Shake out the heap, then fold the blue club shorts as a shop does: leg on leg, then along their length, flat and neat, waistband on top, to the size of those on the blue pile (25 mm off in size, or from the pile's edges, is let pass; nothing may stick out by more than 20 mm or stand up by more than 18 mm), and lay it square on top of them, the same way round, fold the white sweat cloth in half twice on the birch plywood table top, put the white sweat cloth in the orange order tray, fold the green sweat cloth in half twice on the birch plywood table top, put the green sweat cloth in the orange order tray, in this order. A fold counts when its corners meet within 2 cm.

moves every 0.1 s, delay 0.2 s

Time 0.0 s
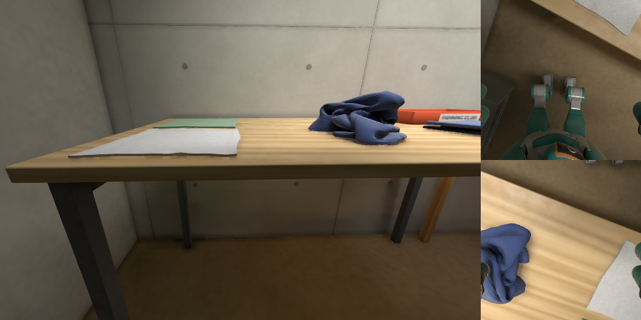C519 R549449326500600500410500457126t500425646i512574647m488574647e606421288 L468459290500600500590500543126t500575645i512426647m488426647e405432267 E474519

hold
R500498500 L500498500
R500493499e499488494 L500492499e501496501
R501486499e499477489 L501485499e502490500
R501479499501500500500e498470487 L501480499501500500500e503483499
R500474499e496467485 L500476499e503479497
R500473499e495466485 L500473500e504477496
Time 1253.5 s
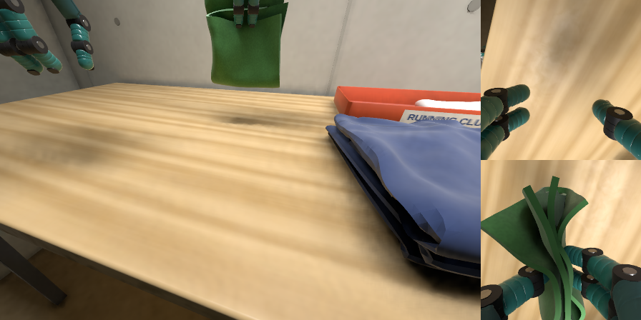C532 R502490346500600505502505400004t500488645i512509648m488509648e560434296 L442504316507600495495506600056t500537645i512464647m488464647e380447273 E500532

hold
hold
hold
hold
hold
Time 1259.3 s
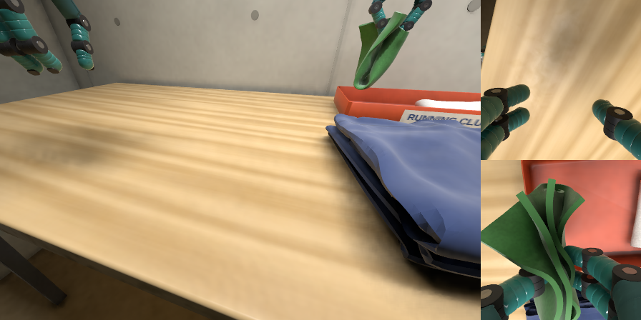C532 R582494367499600501594501467003t500488645i512509648m488508648e589445293 L442504316507600495495506600056t500537645i512464647m488464647e380447273 E500532

R498505502
R499504501
R499504501
R499505502501499501500
R499506502
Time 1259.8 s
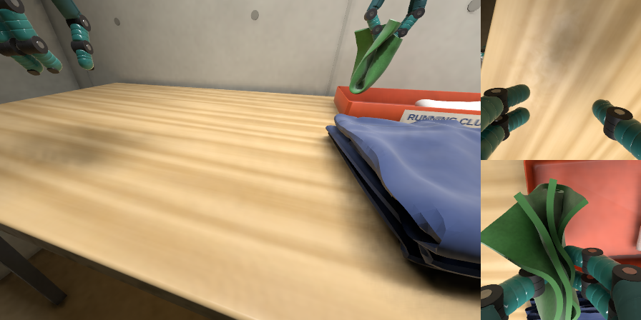C532 R581497368498600501595502468003t500488645i512509648m488508648e587447294 L442504316507600495495506600056t500537645i512464647m488464647e380447273 E500532

R500506501
R499506501
R499505501500500501500
R499505501
R500505501
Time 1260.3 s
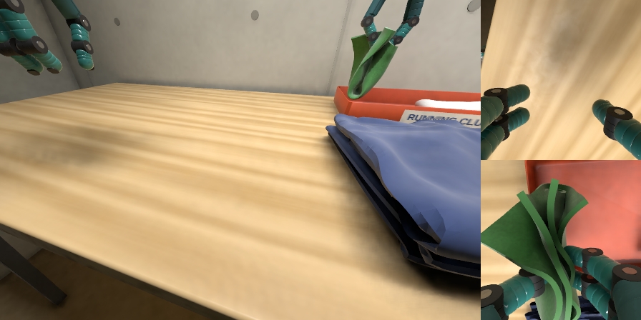C532 R580500369496600501595504468003t500488645i512509648m488508648e588449294 L442504316507600495495506600056t500537645i512464647m488464647e380447273 E500532

R500506500501500501500
R500506500
R500506500
R500505501
R500505501500500501500
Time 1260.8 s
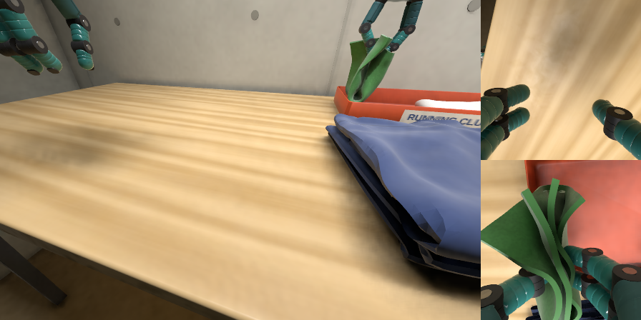C532 R580504369495600502595505468003t500488645i512509648m488508648e589450294 L442504316507600495495506600056t500537645i512464647m488464647e380447273 E500532

R500505501
R500506500500499501500
R500506500
R500506500501500501500
R500505501
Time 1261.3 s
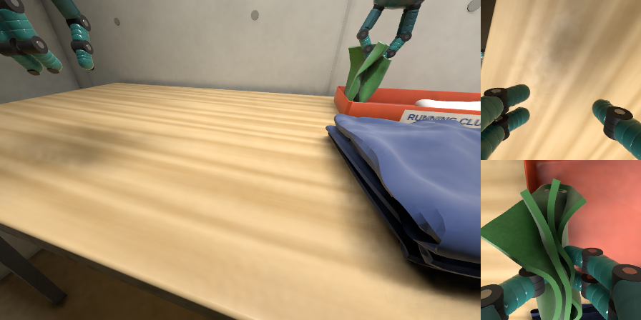C532 R580506369494600502595506468003t500488645i512509648m488508648e589452294 L442504316507600495495506600056t500537645i512464647m488464647e380447273 E500532

R501505501500500501500
R500506500500500502500
R500506500501500502500
R501505500501500502500
R502505499501500503500
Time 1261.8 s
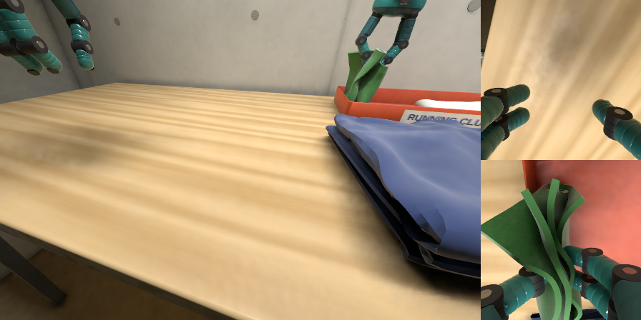C532 R580510370491600503594509468003t500488645i512509648m488508648e591454293 L442504316507600494495506600056t500537645i512464647m488464647e380447273 E500532

R503504499502499505500
R505503499502499506500
R506503498502500506500
R505503498502500505500
R506501498502500504500
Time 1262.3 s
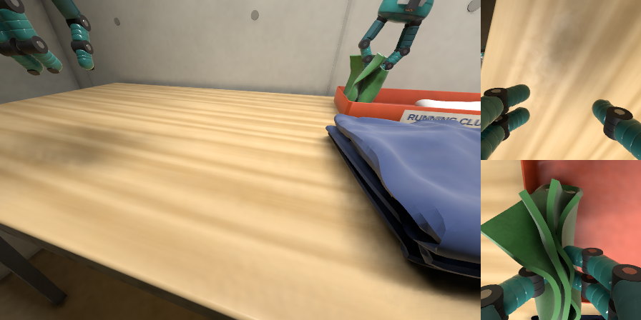C532 R582512369483598506593518469003t500488645i512509648m488508648e596456291 L442504316507600495495506600056t500537645i512464647m488464647e380447273 E500532

R506501498501500504500
R506502498501500504500
R505502498501500504500
R505502498501500504500
R506502498501500504500
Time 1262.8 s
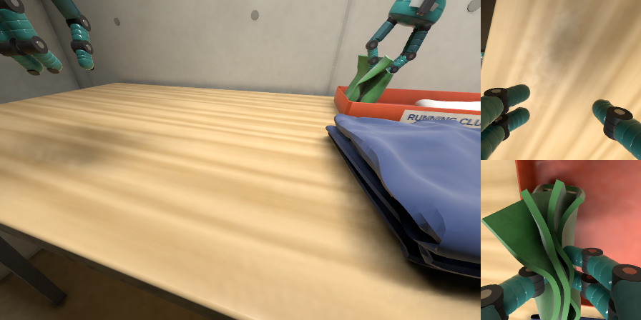C532 R585513368475596509591526469003t500488645i512509648m488508648e600457288 L442504316507600495495506600056t500537645i512464647m488464647e380447273 E500532

R506502498502500504500
R505501498502500504500
R506502498501500504500
R505502498501499504500
R505503498501499504500
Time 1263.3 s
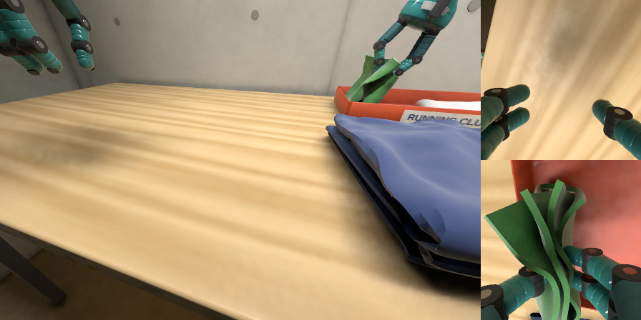C532 R588514367468594511589534470003t500488646i512509648m488508648e604459286 L442504316507600495495506600056t500537645i512464647m488464647e380447273 E500532

R505503498502500504500
R505504499502500504500
R505503499501500504500
R504504499501500504500
R505504499502500504500
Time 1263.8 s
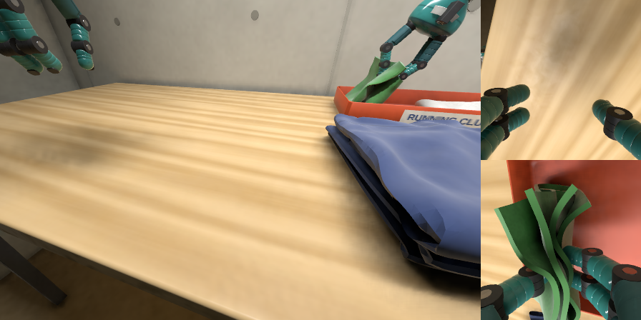C532 R590515366462592513587540471003t500488646i512509648m488508648e607461284 L442504316507600495495506600056t500537645i512464647m488464647e380447273 E500532

R505504499501500504500
R505504498501500504500
R503504499501500504500
R504504499502500504500
R504505499501500504500
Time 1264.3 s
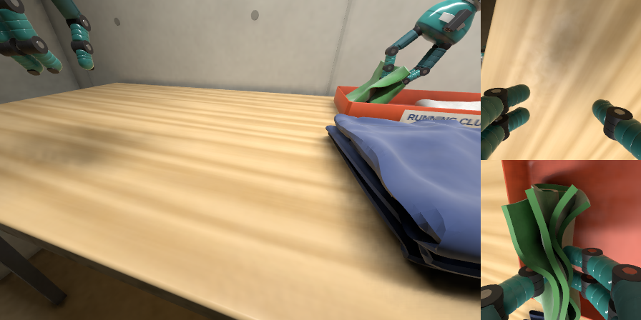C532 R592517366455588515584547472004t500488646i512509648m488508648e609463283 L442504316507600495495506600056t500537645i512464647m488464647e380447273 E500532

R505504499501500503500
R504504499501500503500
R504504499501500504500
R504505499502500504500
R504505498502500503500
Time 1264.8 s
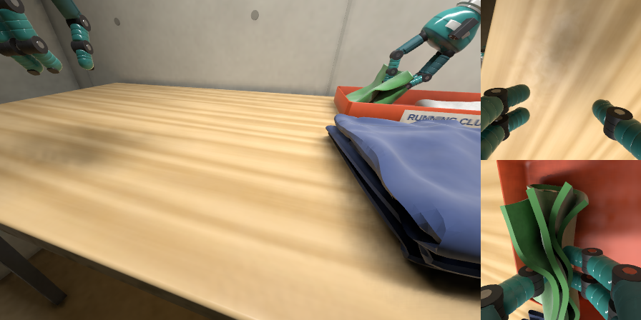C532 R594520365450585517580553473004t500488646i512509648m488508648e610466282 L442504316507600495495506600056t500537645i512464647m488464647e380447273 E500532

R503503498501500502500
hold
hold
hold
hold
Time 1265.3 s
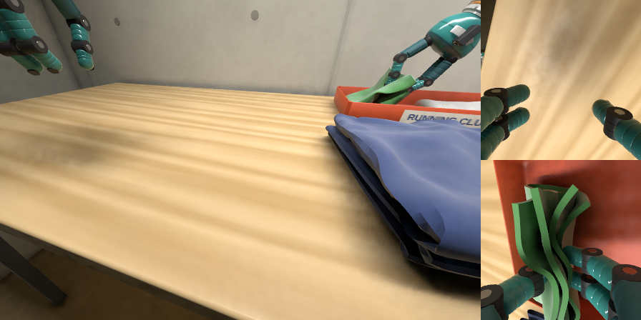C532 R595521365447583518578556474004t500488646i512509648m488508648e611468281 L442504316507600495495506600056t500537645i512464647m488464647e380447273 E500532

hold
hold
hold
hold
R501501500
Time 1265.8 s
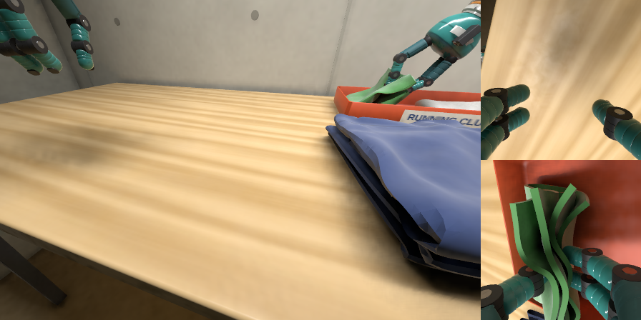C532 R595521365447583518578556474004t500488646i512509648m488508648e611468281 L442504316507600495495506600056t500537645i512464647m488464647e380447273 E500532

R503502500500500501500
R504504499501500502500
R504505499501500503500
R504504498501500503500
R504504498501500502500
R504504499501500502500
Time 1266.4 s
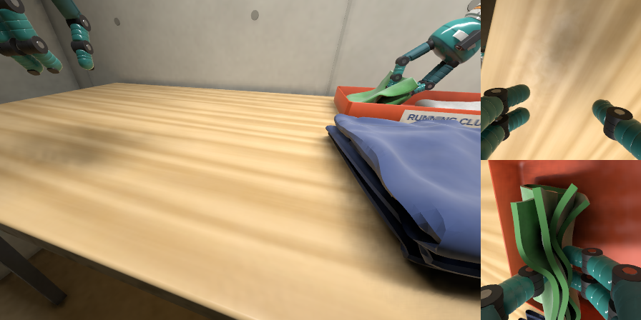C532 R597523364444580519576559474004t500488646i512509648m488508648e611469281 L442504316507600494495506600056t500537645i512464647m488464647e380447273 E500532

R504505499501500503500
R503505499
R503505499501500502500
R503505499501499503500
R503505499
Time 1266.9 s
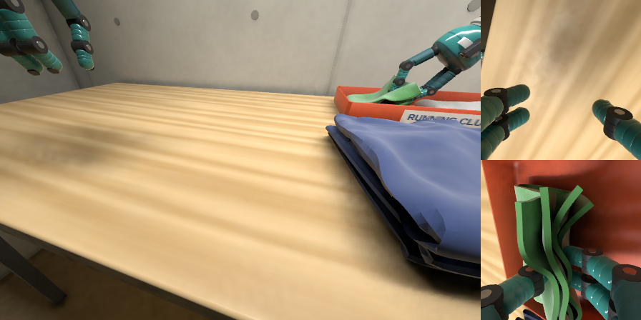C532 R599525363441578520574562475004t500487646i512509648m488508648e611472281 L442504316507600495495506600056t500537645i512464647m488464647e380447273 E500532

R502504499501500502500
R503505499501500503500
R504505499
R503505500501500502500
R503505499501500503500
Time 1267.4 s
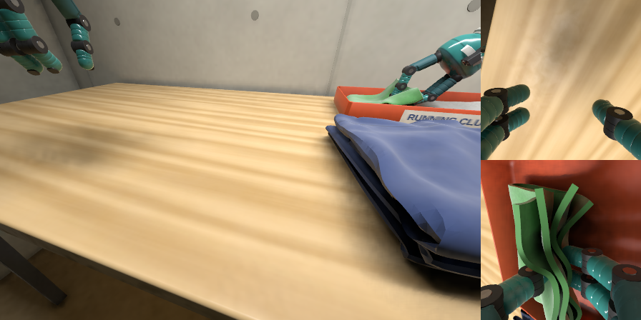C532 R600528363437575521571566476004t500487646i512508647m488508648e608474282 L442504316507600495495506600056t500537645i512464647m488464647e380447273 E500532

R502505499
R503504500501500502500
R502504499501500502500e485503510
hold
hold
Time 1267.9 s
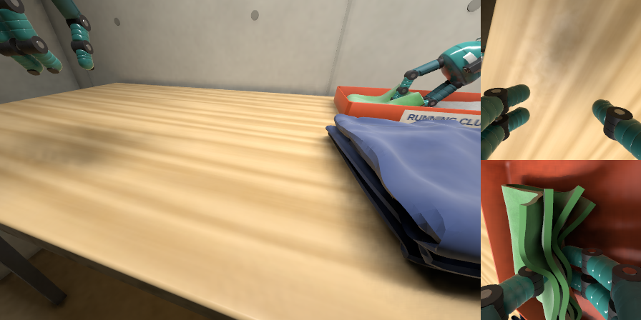C532 R602530362434572522568569477004t500487646i512508647m488508648e602477286 L442504316507600495495506600056t500537645i512464647m488464647e380447273 E500532

hold
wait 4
Rt500512494i500494496m500492496
Rt500492499i500501499m500500499
hold
Rt500491500
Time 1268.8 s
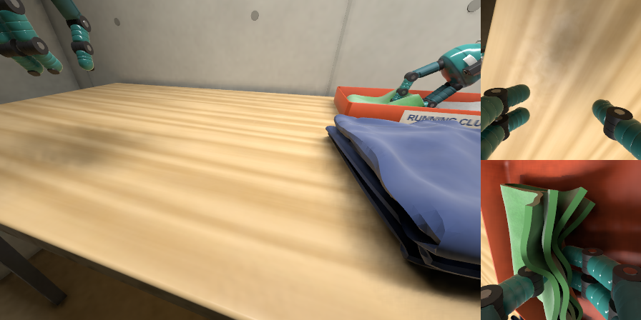C532 R601528366434572521569569479006t500486646i512510647m488509648e602474290 L442502317507600495494506600056t500537645i512464647m488464647e380445273 E500532

Rt500489501
Rt500489501
Rt500489500
Rt500492500
hold
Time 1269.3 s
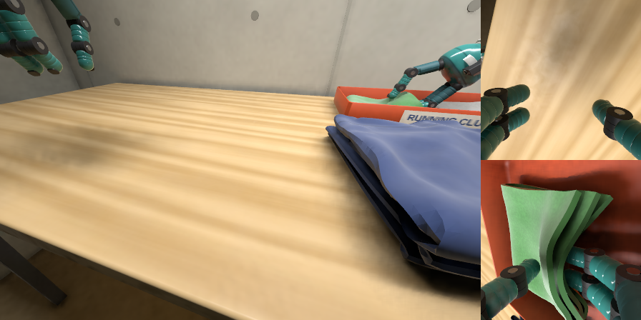C532 R601528366434572521569569479023t500469646i512510647m488508647e602474290 L442502317507600495494506600056t500537645i512464647m488464647e380445273 E500532

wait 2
R501500500
R502500499
R504500498499500499500
R505500498
R505500498499500498500
